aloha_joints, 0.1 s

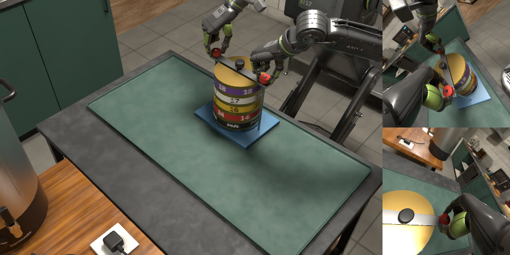R joints 129 19 -119 102 85 -76 103, 515 -81 231, 2 0 -100, 92 -40 1, 13, tips 16 27 124, 16 65 125, 7 45 62, -10 43 56, -22 42 51. L joints 94 39 -77 85 112 -75 -35, 514 107 232, 1 0 -100, -15 99 0, 12, tips 14 -29 124, 15 -67 125, 6 -45 62, -10 -42 56, -22 -42 51. Torso joints 407. Camera 1241 614 899, -47 -54 -70, -73 68 -3
[1.643, 0.675, -1.344, 1.477, 1.963, -1.304, -0.615, 0.12, 0.014, -0.029, 0.124, 0.015, -0.067, 0.125, 0.006, -0.045, 0.062, -0.010, -0.042, 0.056, -0.022, -0.042, 0.051, 2.249, 0.340, -2.078, 1.788, 1.482, -1.321, 1.796, 0.13, 0.016, 0.027, 0.124, 0.016, 0.065, 0.125, 0.007, 0.045, 0.062, -0.010, 0.043, 0.056, -0.022, 0.042, 0.051, 0.407]

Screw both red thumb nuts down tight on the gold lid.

[1.663, 0.713, -1.368, 1.562, 1.887, -1.237, -0.414, 0.11, 0.014, -0.027, 0.124, 0.014, -0.069, 0.125, 0.006, -0.045, 0.062, -0.010, -0.042, 0.056, -0.022, -0.042, 0.051, 2.241, 0.406, -2.062, 1.828, 1.448, -1.247, 1.649, 0.12, 0.016, 0.026, 0.124, 0.017, 0.067, 0.126, 0.007, 0.045, 0.062, -0.010, 0.042, 0.056, -0.021, 0.042, 0.051, 0.407]
